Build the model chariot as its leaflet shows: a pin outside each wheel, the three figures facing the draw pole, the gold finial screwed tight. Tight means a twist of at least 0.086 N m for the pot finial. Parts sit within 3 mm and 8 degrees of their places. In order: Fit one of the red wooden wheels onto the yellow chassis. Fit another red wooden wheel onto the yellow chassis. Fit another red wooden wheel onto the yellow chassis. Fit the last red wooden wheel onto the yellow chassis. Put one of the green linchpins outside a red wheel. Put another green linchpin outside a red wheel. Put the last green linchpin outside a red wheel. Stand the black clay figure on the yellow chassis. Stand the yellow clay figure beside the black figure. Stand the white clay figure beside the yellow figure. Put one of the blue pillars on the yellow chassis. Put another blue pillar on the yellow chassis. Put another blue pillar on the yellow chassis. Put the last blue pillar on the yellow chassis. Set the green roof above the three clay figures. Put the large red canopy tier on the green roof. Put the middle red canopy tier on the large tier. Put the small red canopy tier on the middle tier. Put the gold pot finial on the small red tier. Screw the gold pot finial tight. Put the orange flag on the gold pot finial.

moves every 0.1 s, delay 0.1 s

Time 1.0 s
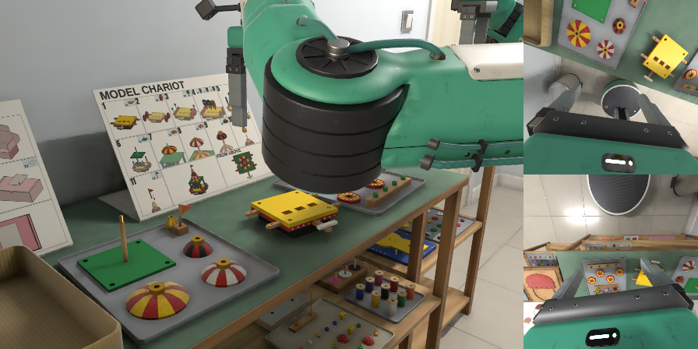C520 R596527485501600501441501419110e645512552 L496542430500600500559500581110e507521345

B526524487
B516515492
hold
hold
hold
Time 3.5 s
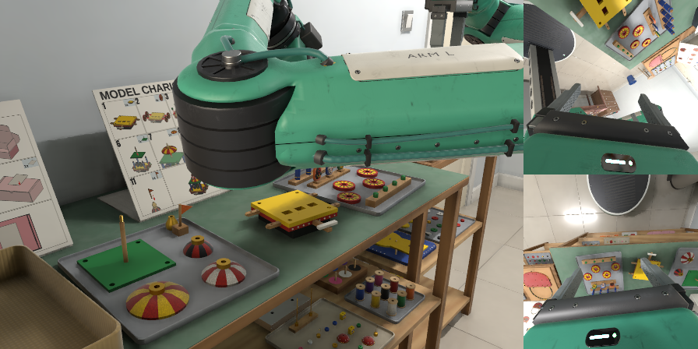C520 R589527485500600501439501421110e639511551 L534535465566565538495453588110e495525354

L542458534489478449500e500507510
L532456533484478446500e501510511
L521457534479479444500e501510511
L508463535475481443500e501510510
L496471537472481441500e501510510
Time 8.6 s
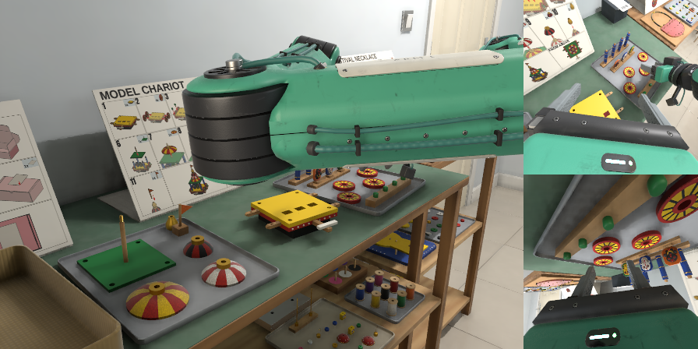C520 R573598538482569570403500474060e653533554 L527561491509569572599500488110e496528363

hold
hold
hold
hold
hold
R501498499
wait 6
R502510502
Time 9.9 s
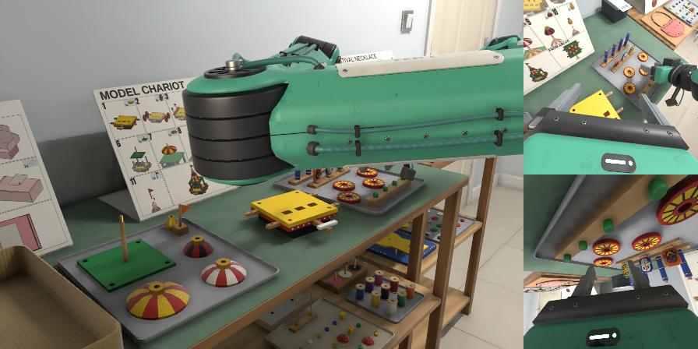C520 R573599537481569570403500474060e653534554 L527561491509569572599500488110e496528363

R502520504
R502522503
R501516501
R501509500
hold
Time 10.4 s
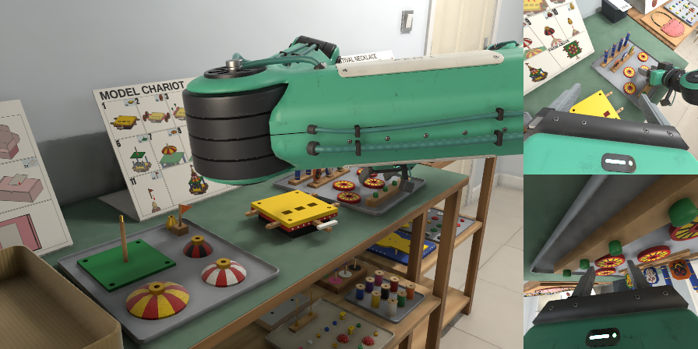C520 R574607539482569570403500474060e653537553 L527561491509569572599500488110e496528363

hold
R501499499500500500460
R501499499500500500460
R500499499500500500460
R500499499500500500490
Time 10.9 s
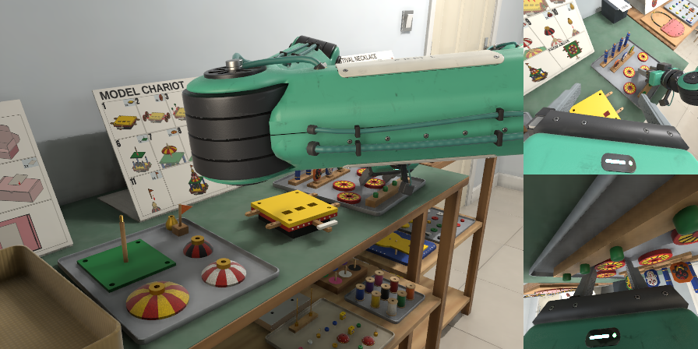C520 R574608539482569570403500474055e653538553 L527561491509569572599500488110e496528363

R500499499500500500490
R501499499500500500490
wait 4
R500485500
R500471500498501501500
R498463500493504504500
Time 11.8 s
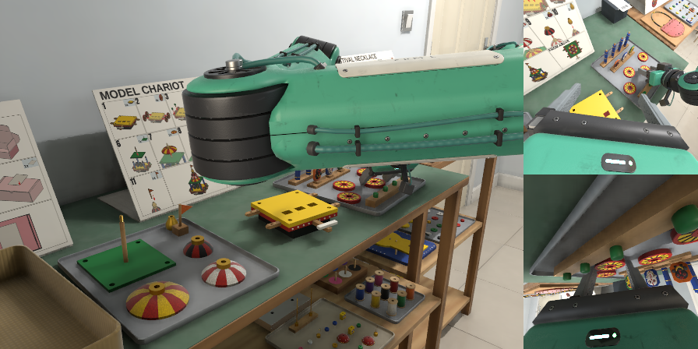C520 R574606539482569570403500474055e653537553 L527561491509569572599500488110e496528363

R497465500489506506500
R495475502486508507500
R494487501485508507500e510493502
R493492501484508508500
R493492501484508508500
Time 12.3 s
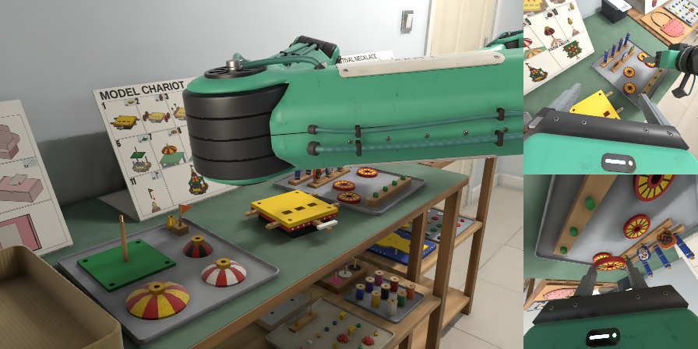C520 R572592539481580557402486486055e660530555 L527561491509569572599500488110e496528363

R494492501484509508500
R494492501484509508500
R494492501484508508500
R493492500484508508500
R493492501484508508500
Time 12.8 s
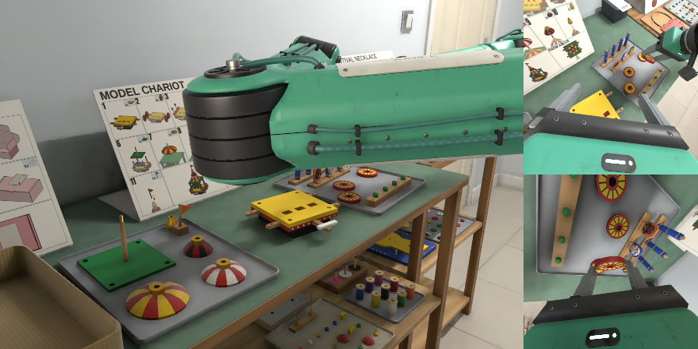C520 R568588540475590535405471508055e667530556 L527561491509569572599500488110e496528363

R493492500484508508500
R493491501484508508500
R493491501484508508500 L502500500
R493491501484509508500 L509507506
R493491501484509508500 L516516513500501500478
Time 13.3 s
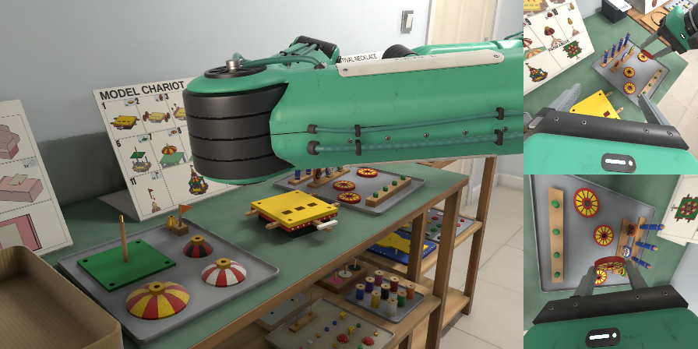C520 R564584541464593510414463535055e674531556 L528562492508569572599500488110e496529364

R493490501484508508500 L524525521
R493490501484508508500e507502499 L530530526500501500462
R493490501484509508500e506502499 L534533528
R493490501484508508500e506504499 L532532527500501500492
R492490501484508508500e506505499 L531533526
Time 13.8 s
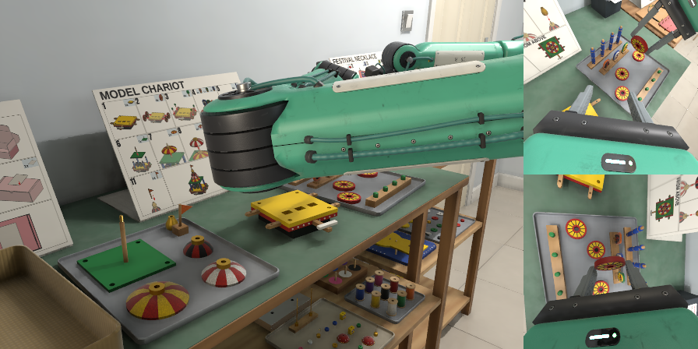C520 R560580542452587493426464556055e678532555 L540575503510570571599500487066e499536378

R492488502485508508500 L528532524
R492489501485509508500 L522533518
R493489501485508508500 L515533511e512520516
R494491501488506506500 L507528505
R495493500491505505500 L504523501
